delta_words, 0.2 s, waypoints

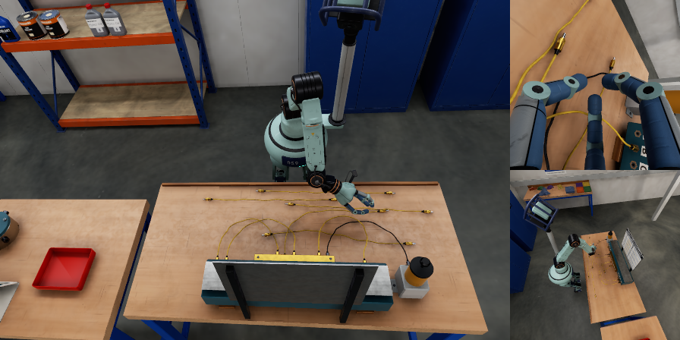R 341 1213 752, 81 52 -28, -3 -43 -90, 21, tips 0 -19 147, 16 9 147, -16 9 147. Base. Camera 1310, -8 78 62, 100 10 0

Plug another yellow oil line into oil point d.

R right 28 down 14 away 13 ccw 9 tipleft 1 close 1t500500500i499500500m500500500
